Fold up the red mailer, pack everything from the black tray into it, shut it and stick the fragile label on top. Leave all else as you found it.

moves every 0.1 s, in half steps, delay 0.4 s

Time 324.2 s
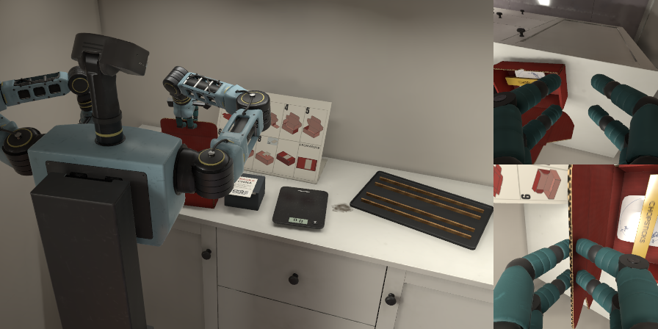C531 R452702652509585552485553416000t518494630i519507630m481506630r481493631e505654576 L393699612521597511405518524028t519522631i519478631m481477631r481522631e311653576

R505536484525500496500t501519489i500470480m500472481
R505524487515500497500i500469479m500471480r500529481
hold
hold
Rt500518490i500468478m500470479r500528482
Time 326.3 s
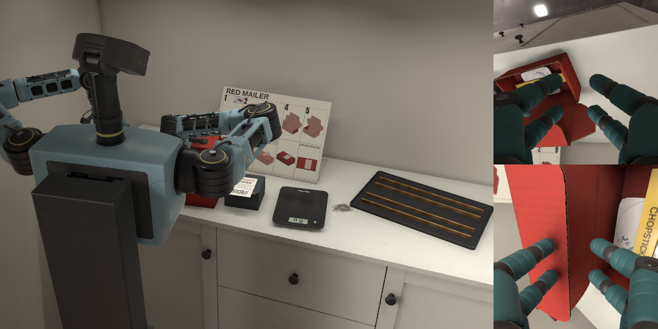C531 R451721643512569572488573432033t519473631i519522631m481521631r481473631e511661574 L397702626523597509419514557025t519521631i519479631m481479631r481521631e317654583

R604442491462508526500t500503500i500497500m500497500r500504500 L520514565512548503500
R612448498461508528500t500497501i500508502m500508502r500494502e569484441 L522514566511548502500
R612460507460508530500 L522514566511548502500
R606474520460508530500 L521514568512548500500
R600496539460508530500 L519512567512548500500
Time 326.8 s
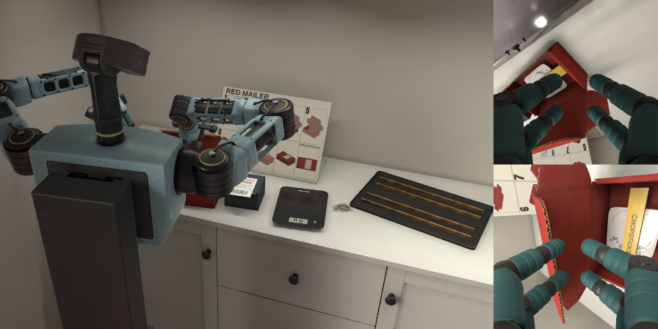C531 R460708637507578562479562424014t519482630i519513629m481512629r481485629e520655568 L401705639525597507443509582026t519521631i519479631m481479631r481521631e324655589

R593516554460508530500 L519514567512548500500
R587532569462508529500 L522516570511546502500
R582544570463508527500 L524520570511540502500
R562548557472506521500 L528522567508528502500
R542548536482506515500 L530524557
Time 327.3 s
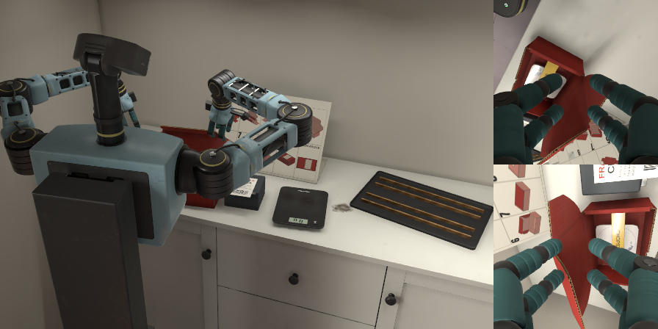C531 R480703640493592538465533412025t519479631i519520631m481520631r481479631e530654559 L404708652526596504473503596026t519521631i519479631m481479631r481521631e334656595

R520532517492504507500 L523518536
hold
R504506498 L503502502503500499500
hold
R499500497
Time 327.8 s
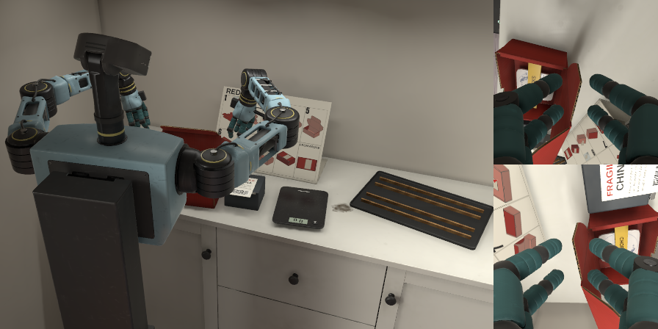C531 R493712651478596518458507409025t519479631i519521631m481520631r481479631e523660567 L409712666526597502495499600026t519521631i519479631m481479631r481521631e349659601

hold
hold
hold
hold
R498498496 L500494493
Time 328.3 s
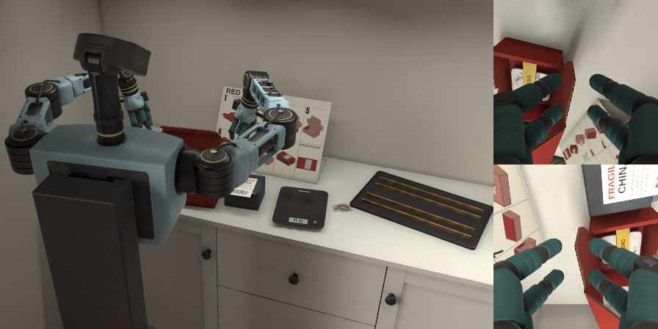C531 R494713651478596517458507410025t519479631i519521631m481520631r481479631e521662568 L410713667526597503495498600026t519521631i519479631m481479631r481521631e352660602

hold
R497498498 L500496493
L499498495
hold
hold
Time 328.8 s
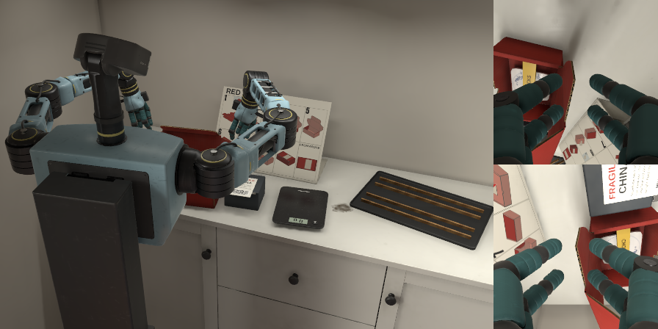C531 R494713651478596517457507410025t519479631i519521631m481520631r481479631e521662568 L411713667526597503495498600026t519521631i519479631m481479631r481521631e352660602

R500514496 L495514497503502499500
R500530496497502501500 L493532496504502500500e496508500
R500546493 L491550495
R497554494 L492558493
R498554492 L496558491
R501548491 L499550490
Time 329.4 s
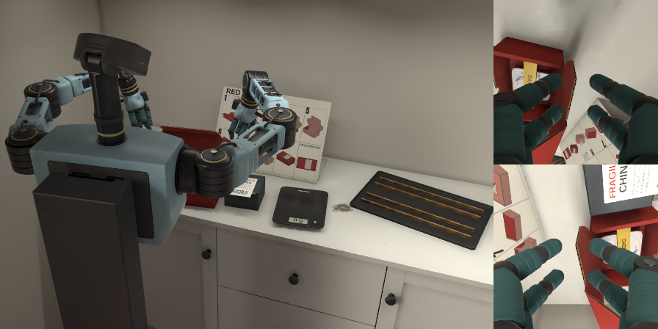C531 R494713651478596517457507410025t519479631i519521631m481520631r481479631e521662568 L410713666526596503495498600026t519521631i519479631m481479631r481521631e351660602

R501532491e498510503 L501534491
hold
hold
R499500497
hold
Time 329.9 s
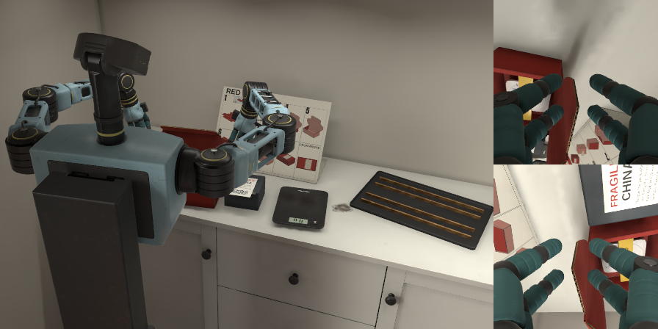C531 R494723651478596516457505410025t519479631i519521631m481520631r481479631e521666568 L409724666526596505496496600026t519521631i519479631m481479631r481521631e349664602

L499498497
hold
hold
Rt500504500i500496500m500496500r500505500 Lt500496500i500506500m500505500r500495500
hold
Rt500504500i500496500m500496500r500505500 Lt500496500i500506500m500506500r500495500
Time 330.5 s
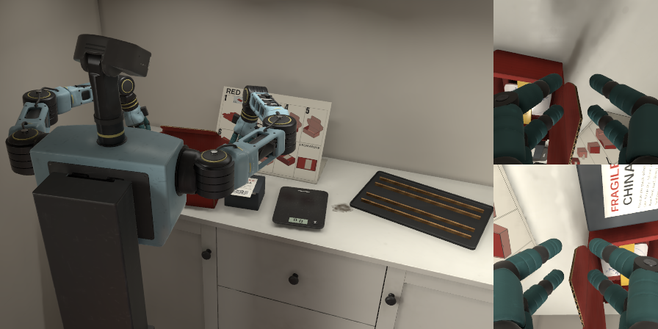C531 R494726650478596516457505410025t519479631i519521631m481520631r481479631e521666568 L410726665526596505496496600026t519521631i519479631m481479631r481521631e349666601

Rt500504500i500496500m500496500r500505500 Lt500496500i500506500m500506500r500495500
Rt500504500i500496500m500496500r500505500 Lt500496500i500506500m500505500r500495500
Rt500504500i500496500m500496500r500505500 Lt500496500i500506500m500506500r500495500
Rt500504500i500496500m500496500r500505500 Lt500496500i500506500m500506500r500495500
Rt500504500i500496500m500496500r500505500 Lt500496500i500506500m500506500r500495500
Rt500504500i500496500m500496500r500505500 Lt500496500i500505500m500506500r500495500
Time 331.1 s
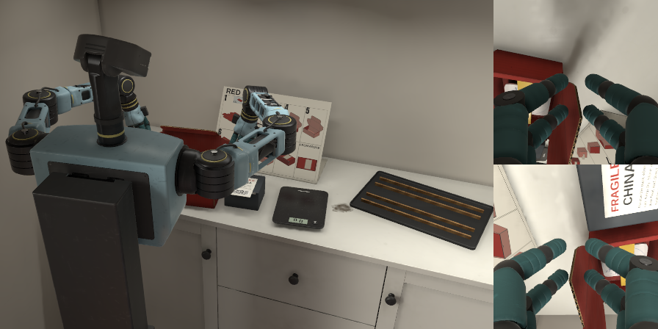C531 R494726650478596516457505410016t519484631i519516631m481516631r481485631e521666568 L410726665526596505496496600014t519516631i519486631m481485631r481515631e349666601

Rt500504500i500496500m500496500r500505500 Lt500496501m500501500r500499500
Rt500504500i500496500m500496500r500501500 Lt500496500m500500499
Rt500504500i500496500m500501500 Lt500498500i500503499m500504499r500497499
R498500492500504500500t500499500i500499500m500499499r500503499 L499498495500496500500t500496497i500509496m500511496r500490496
R496500486499512502500t500503498i500494497m500492497r500509496 L498498487498488499500t500491495i500517491m500518492r500483492
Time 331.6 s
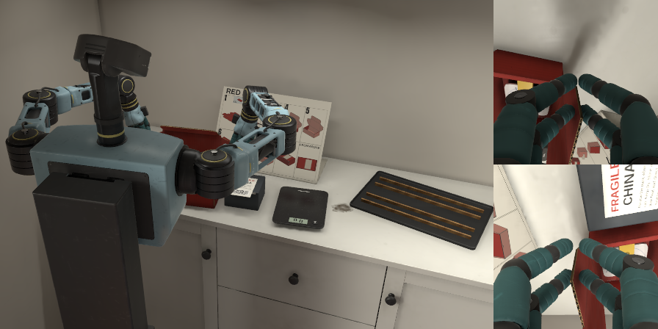C531 R494726650478596516457506410004t519490631i519510631m481510631r481492631e521666568 L410726665526596505496496600000t519510631i519494631m481492632r481509632e349665601

R491500479498524503500t500509496i500486493m500484493r500517492 L497496477497476498500t500486492i500524485m500525485r500475486e483490497
R489500471495536504500t500514493i500479488m500477488r500524487 L498496471496464495500t500486492i500524485m500525485
R485498466494544506500t500513493i500479488m500477488r500524486 L499496465494456494500r500475486
R482498464493548508500t500513493r500524486 L501496462492452493500
R479498465495550509500m500478488 L505496459491450492500
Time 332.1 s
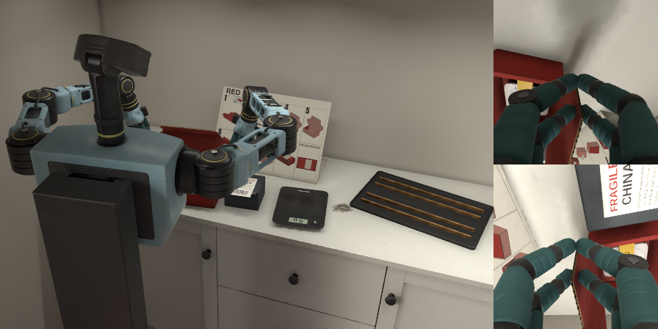C531 R494726650478596517455505411000t519493631i519507631m481509631r481493631e522666567 L410726665526596505494496600000t519507631i519496631m481494632r481509632e349665601

R473500466494550510500 L507496460490450494500
R471500467494550510500 L513498461490450494500
R470500469491550511500 L518496462490450494500
R466500471491550511500 L525496461491450492500
R460502472491550511500e502494501 L530496460489450491500e497492501
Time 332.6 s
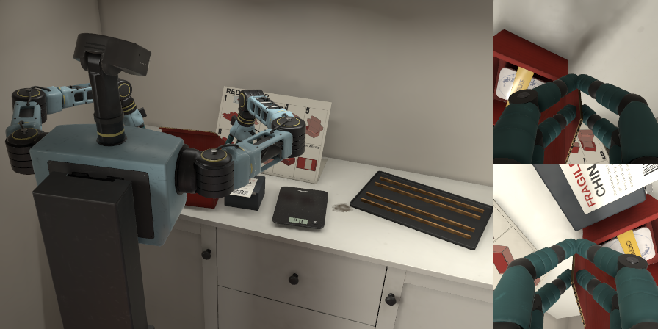C531 R491726644480596520431501427000t519495630i519506630m481507630r481494631e528666563 L410726660527596509466501594000t519507630i519496631m481495631r481508631e342664599

R450502475494546510500 L541498457492454491500e505492503
R438504476498542511500 L551502456494458490500e508488502
R437510477508534507500m500478487 L551510456505466491500e503498502
R445520475520522502500 L544518456519478490500e497498498
R459528471534512497500 L531528458533488491500e482504492
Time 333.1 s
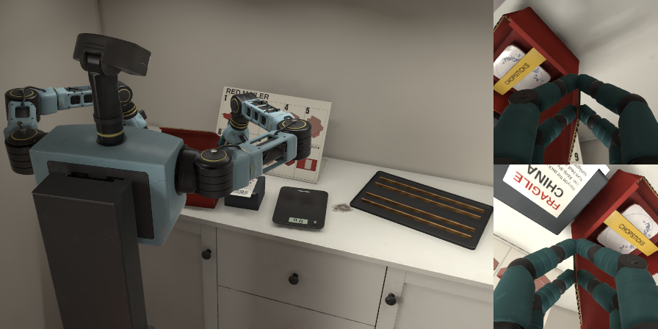C531 R484725639481596522411493455000t519495630i519506630m481507630r481494631e531665560 L413725653527595512436509577000t519507630i519496631m481495631r481508631e338663598

R472536468542504495500 L517534459543496490500
R482540467548500493500 L506538462547500490500
R486542469549496491500 L501542466548502489500
R489544471549496491500 L499546469550504490500
R493546473549496491500 L498548471550504490500
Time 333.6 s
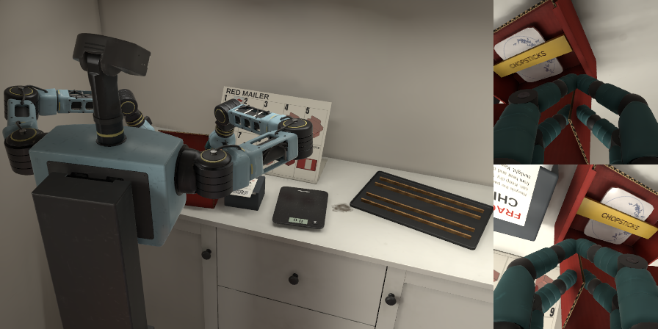C531 R474727635484593534403492476000t519495630i519506630m481508631r481494630e532665558 L421727645529592524421509561000t519507630i519496631m481494632r481508631e337661597

R496544475546496492500 L497544473546504492500
R499538478541496494500 L496536479539504493500
R499526486531496495500 L497526485528504495500
R499516490 L499514490518502497500
hold
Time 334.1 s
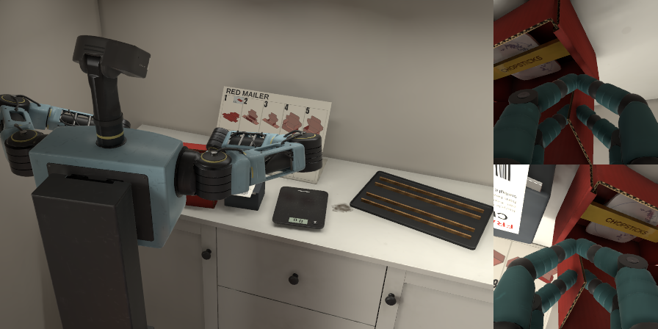C531 R472735630490577562403506477000t519495630i519506630m481509631r481494630e538671551 L421734640534577553420494560000t519507630i519497631m481494632r481508631e330667594

hold
hold
hold
hold
Lt500488494i500520487m500522486r500479488
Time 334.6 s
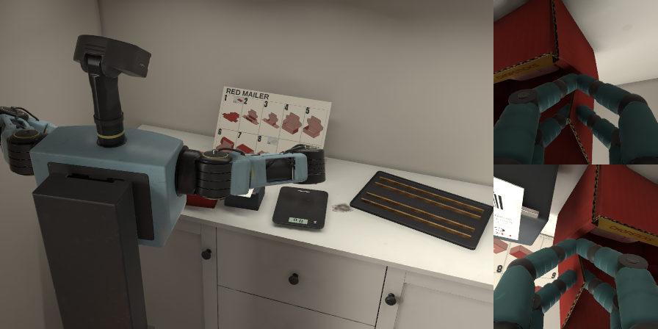C531 R472740628491564576403513478000t519495630i519506630m481509631r481494630e539678546 L421739638538565566420486559000t519507630i519497631m481494632r481508631e328675592

Lt500497498i500508494m500510493r500490494
Lt500506501i500493499m500495498r500504499
Lt500509501i500487500m500490499r500509500
Li500488501m500490500r500509501
Lr500507501
Lm500497500r500504500
hold
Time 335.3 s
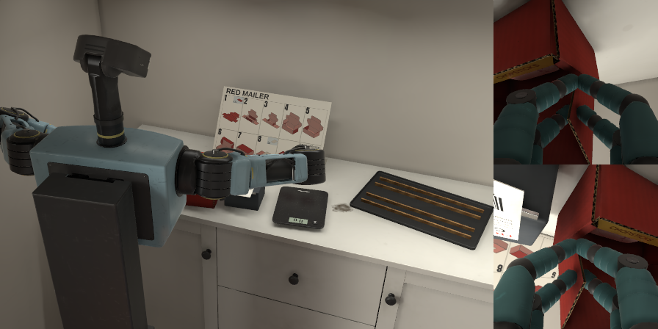C531 R472740628491564576403513478000t519495630i519506630m481509631r481494630e539678546 L421739638538565566420486559000t519509630i519495630m481492631r481509630e328675592

Lr500501500
L497500498
L495492488r500498500
L489478471r500497500
L467468465
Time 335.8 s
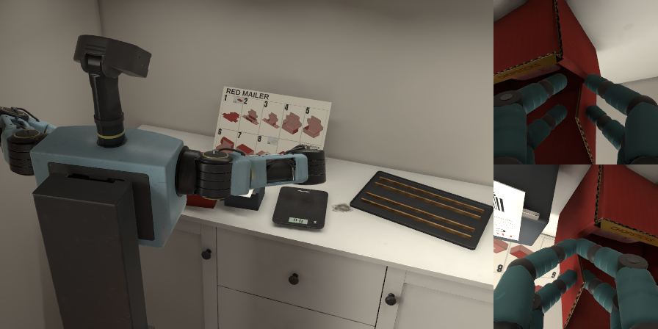C531 R472740628491564576403513478000t519495630i519506630m481509631r481495630e539678546 L421739638538564566421486559017t519516631i519484631m481483631r481519631e328675592

L433464473
L423470485
L440480495
hold
hold
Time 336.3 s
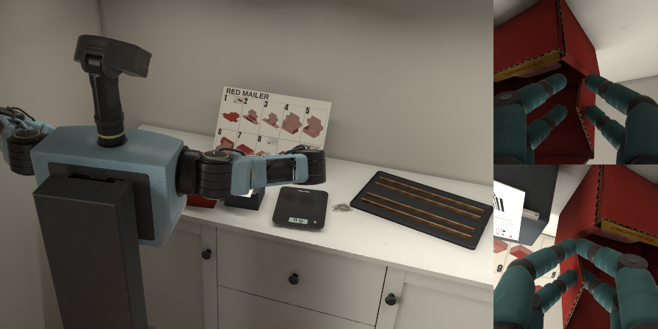C531 R472740628491564576403513477000t519495630i519506630m481509631r481495630e539678546 L419736634538564566421485559017t519516631i519483631m481483631r481517631e326674590

hold
hold
hold
L498500499
hold
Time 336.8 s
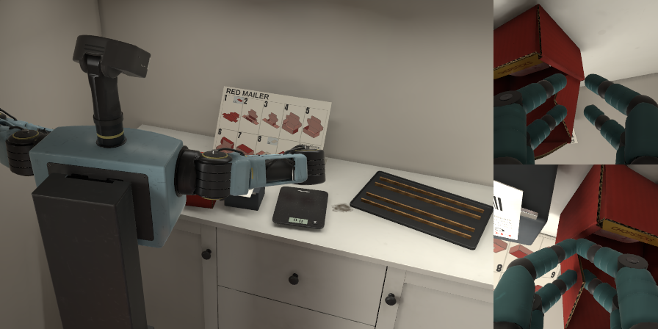C531 R472740627491564576403513477000t519495630i519506630m481509631r481495630e539678546 L410733633538564566421485559017t519516631i519483631m481483631r481517631e317671583

L497502501
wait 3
L490484510497510510500t500507500i500494500m500494500r500506500
L483470520495520520500t500515500i500486500m500486500r500514500e492456498
L476454530493528528500i500487500
L475448534494532531500r500509500
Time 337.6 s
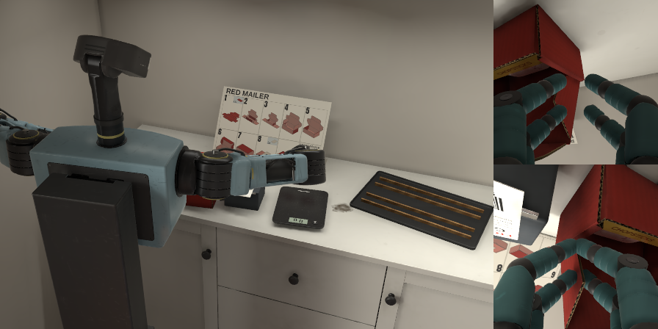C531 R472740627491564576403513477000t519495630i519506630m481509631r481495630e539678546 L410733633538564566421485559017t519516631i519483631m481483631r481517631e317671583

L485446530493534533500m500496500
L498446527493536533500
L517448522493536533500
L534450517493536533500
L548450514494534534500
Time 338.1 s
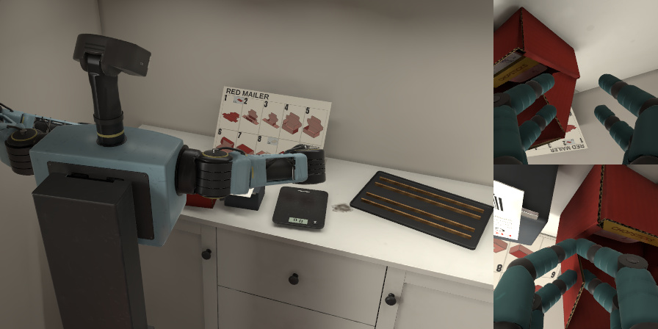C531 R472740628491564576403513477000t519495630i519506630m481509631r481495630e539678546 L406728637537571560431478569044t519530631i519471631m481470631r481529631e315664582

L555452509493534535500
L560458507493534535500
L562464504492534534500
L564474500493536533500
L568482495493536533500e592470537
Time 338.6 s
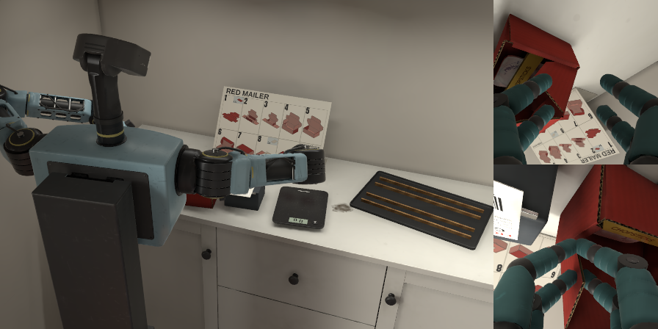C531 R472740628491564576403513477000t519495630i519506630m481509631r481495630e539678546 L409719641533582548456469584046t519531631i519469631m481469631r481531631e321654587

L570492492493536533500e598474534
L572498488494534534500
L570502487494534534500
L566508485494532531500
L555522488495528525500
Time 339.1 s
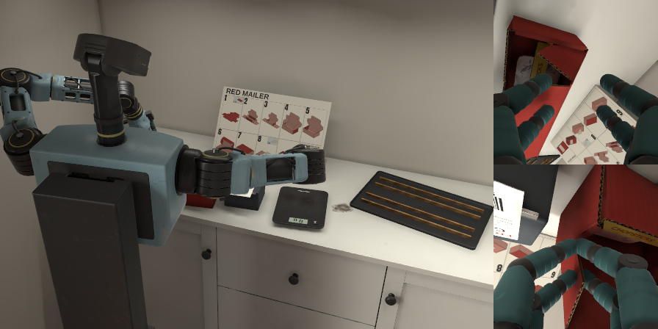C531 R472740627491564576403513477000t519495630i519506630m481509631r481495630e539678546 L421713642522590537485466593046t519531631i519469631m481469631r481531631e338647595

L541538489496520519500
L525552493498512511500
L510556494
L502544497
Li500498501
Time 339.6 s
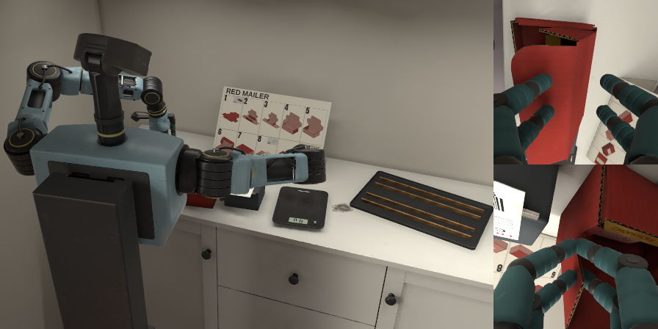C531 R472740627491564576403513477000t519495630i519506630m481509631r481495630e539678546 L434714639509595529514470594046t519531631i519469631m481469631r481531631e357645600

L498512499
Li500497501
hold
Li500496501
Rt500512493i500480488m500477487r500522487 Li500498501r500499500
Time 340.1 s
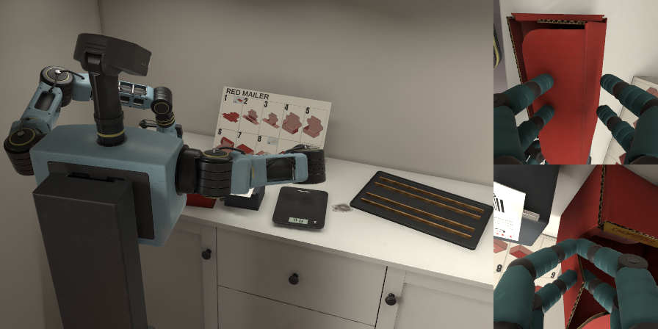C531 R472740628491564576404513477000t519495630i519506630m481509631r481495630e539678546 L437722638505596527521472594044t519531631i519471630m481469631r481531631e363649602

Rt500506496i500487492m500484491r500515492 Lt500496500i500506500m500506500r500493499
Rt500495500i500501498m500498497r500499498 Lt500491499i500514498m500514498r500486497
Rt500488502i500511501m500508500r500489501 Lt500486497i500522495m500522495r500479494
Rt500489502i500512502m500509500r500487501 Lt500501501i500498501m500499501r500504501
Rt500492501m500510501r500488501 Lt500505501m500494501r500506501
Ri500508501m500508500r500494500 Lt500507502i500489503m500490502r500508502
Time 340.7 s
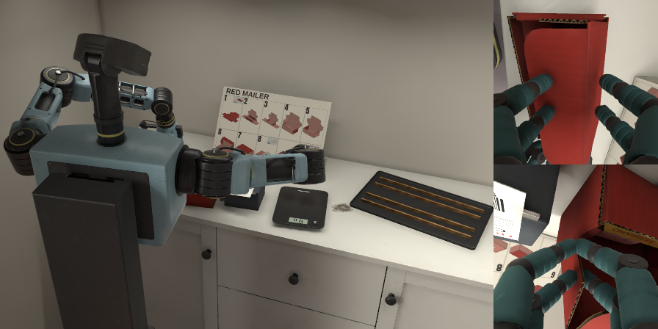C531 R472740628491564576404514477000t519494630i519505630m481509631r481495630e539678546 L437723638505596527521473594042t519529631i519471630m481471631r481527631e363649602

R497498498i500506501r500499500 Lt500503500i500493501m500492501r500504501
Ri500502500m500502500 Lm500494501r500501500
Rm500498500 Lt500499500
R497498494 Lt500499500
R494486478m500497500 Lm500499500
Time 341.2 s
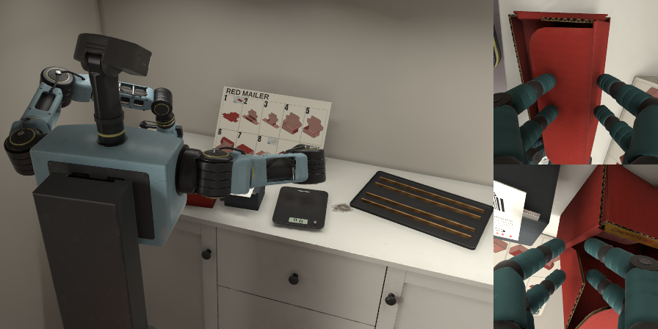C531 R472740628491564576404514477019t519482631i519517631m481520631r481481631e539678546 L437723638505596527521472594041t519529632i519472631m481472631r481529631e363649602

R499472462 L497502498m500501500
R529464454 L497514498505500499500e504500500
R558466455 L498528496508500498500i500501500m500502500e506504501
R558476469 L499540495513500498500m500502500
R538488483 L499546490514500496500m500502500
L497546489515500497500i500501500m500502500
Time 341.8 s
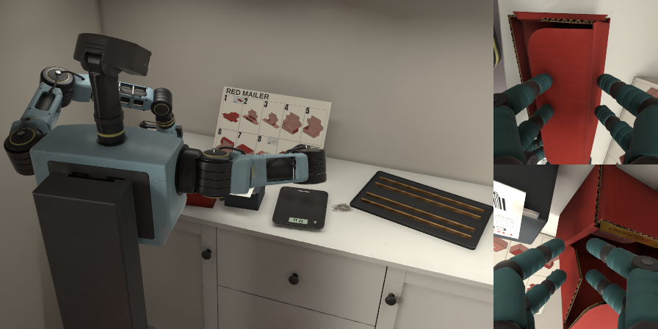C531 R472739625491564576404514477020t519482631i519518631m481518631r481482631e540677545 L437723638505596527521472594043t519528631i519470631m481468631r481529631e363649602

L495542488514500496500i500502500m500502500
L496530491511500497500m500503500r500499500
hold
R499498497
Li500503500m500503499
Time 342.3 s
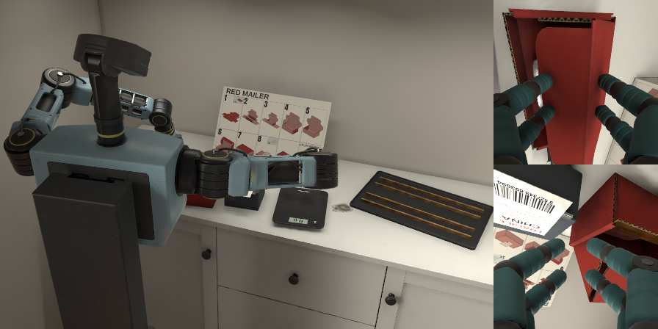C531 R480734619491564576404513477020t519482631i519518631m481518631r481482631e545673535 L437730637507594534520465592043t519529631i519470631m481470631r481529631e364650602

hold
Lm500504499
Li500503500r500498500
hold
R497500501 Lt500499499m500504500
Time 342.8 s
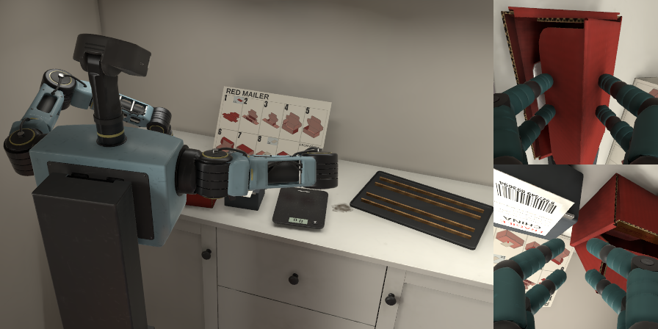C531 R480734619491564576404514477020t519482631i519518631m481518631r481482631e545673535 L437733636508592538520461590043t519529631i519470631m481470631r481529631e364651602

hold
Li500504500
R499500502 Lr500497500
Lt500496500i500507499m500507499r500493499
Lt500495499i500508498m500508498r500491498
R498500499 Lr500492498
Lt500498500i500505499m500504499r500495499
Li500502500m500502500r500497500
Lt500500501i500501500m500501500r500498500
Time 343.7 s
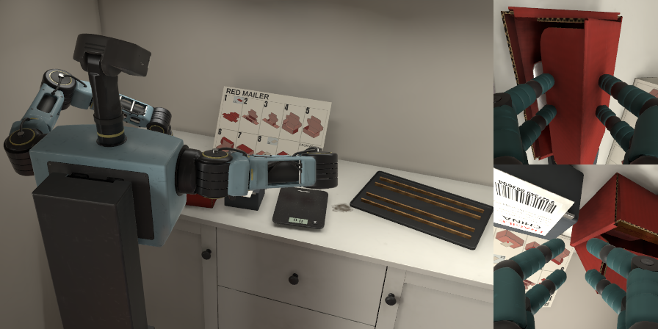C531 R480734620491564576404514477020t519482631i519518631m481518631r481482631e545673535 L437733636508592538520461590041t519529630i519472631m481472631r481529631e364651602

R503498499501506505500t500498500i500502500m500502500r500498500 L498510496503500499500i500501500m500501500r500499500
R511496502503514515500 L496524491510500499500t500499500i500501500m500501500r500499500
R519494504504522525500 L493536484513500498500t500501499i500499500m500499500r500501500
R523492504504528533500 L493540480
R528492504505530535500 L491536479498500499500
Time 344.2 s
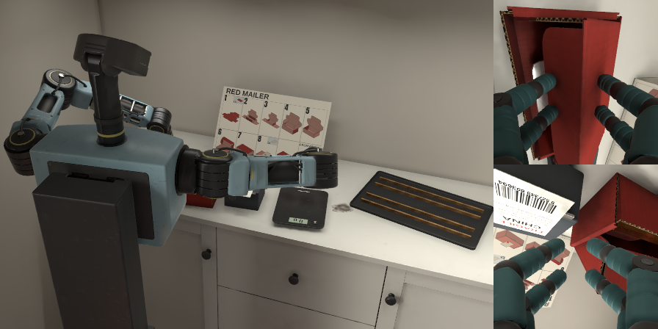C531 R480734620491564576404514477020t519482631i519518631m481518631r481482631e545673535 L437733636508592539520461590039t519528631i519473631m481473631r481528631e364651602

R526492503505530535500 L493524480480500502500t500499500
R525490505505532535500 L493516480466500506500
R525490505507532536500 L493512480457500507500i500505499m500504499r500495499e508512502
R523490504507532536500 L492514477457500507500t500494499i500509498m500509498r500490498
R521492500507532536500 L492518477458500505500t500495500
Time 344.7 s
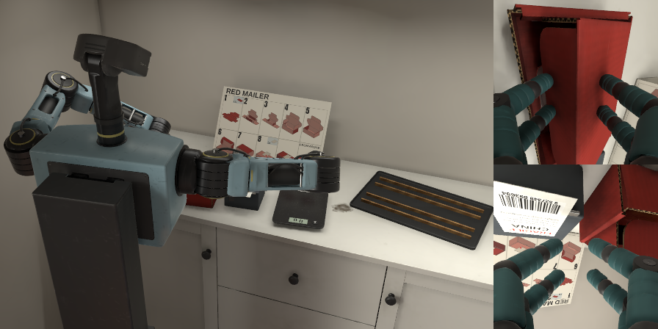C531 R484733621491561579400498491024t519480631i519520631m481520631r481480631e546674531 L437739634508590544520456587045t519531630i519470631m481470631r481531631e364653603

R518494497507532536500 L494520478465500505500t500495500i500506499m500506499r500490499
R516496496507532536500 L496522484470500504500i500501500m500501500r500494500
R515498495506532538500 L497508489479500504500t500499500i500498501m500498501r500498500
R512500491506530538500 L497484494t500501500i500496501m500496501r500501500
R508502486507530536500 L490464513492500498500t500502500i500495501m500495501r500503500
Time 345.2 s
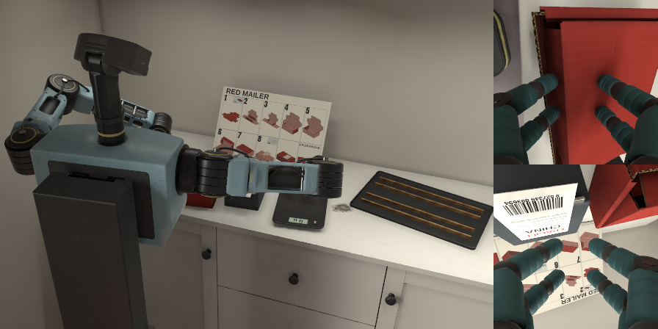C531 R489731622494556583404473512024t519480631i519520631m481520631r481480631e547675527 L435742629504598520521480596035t519527630i519476630m481476630r481528630e365656603

R506504482505532535500 L482454543491500488500t500504501i500493501m500493501r500506501
R501506478505532535500 L470458575488500477500
R497508477505532535500e501508498 L460466604486500469500
R495510476507532536500 L456474611486500469500
R494510474507532536500 L461482600488500472500
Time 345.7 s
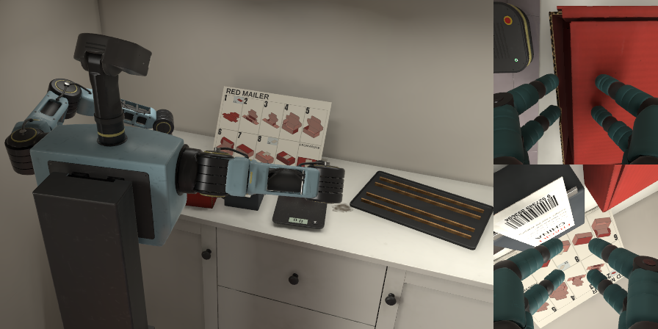C531 R492731622499552586419450529024t519480631i519520631m481520631r481480631e548677524 L435742627502600506522494597035t519527630i519475630m481475630r481525630e365658603

R494510471506532538500 L471488571491500479500e497518501
R495510469506532538500 L482492538e502508501
R495512469507532536500
R494514471507532536500
R495514472505530535500
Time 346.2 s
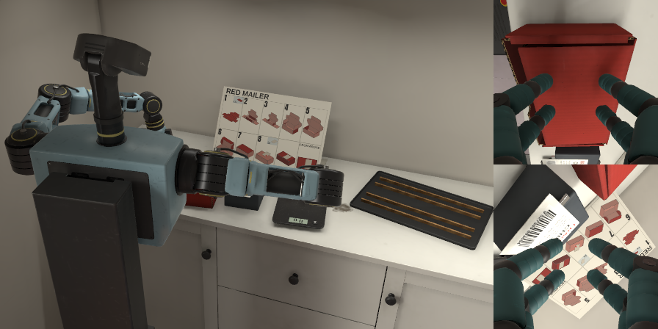C531 R492732618505549587442431543024t519480631i519520631m481520631r481480631e547679523 L429735645519598496521500598044t519530631i519470631m481470631r481530631e359663603

R494514474505530535500
R494514474505532535500
R494512474507532536500
R495518476505530535500
R497526477504528533500
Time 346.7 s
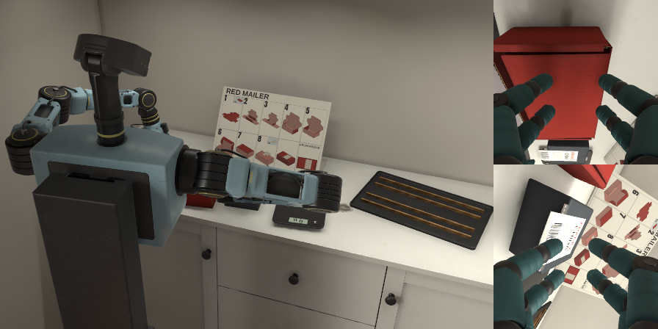C531 R492734613512547587472417549024t519480631i519520631m481520631r481480631e546683522 L428734650524597494521501598044t519530631i519470631m481470631r481530631e359664603

R496538484504522525500
R498550492503514515500
R498548499e488520514
R497534501
hold
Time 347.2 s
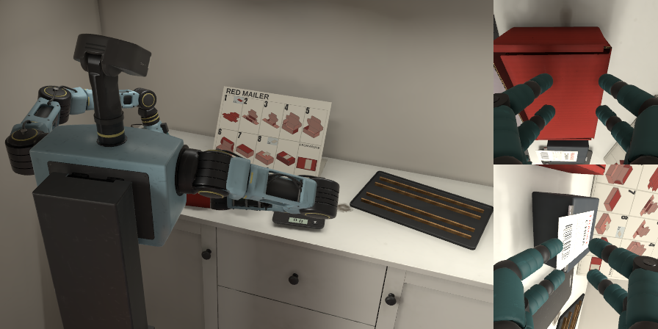C531 R492737608519548586503413548024t519480631i519520631m481520631r481480631e545687522 L428734650524597494521500598044t519530631i519470631m481470631r481530631e359663603

hold
hold
hold
hold
hold
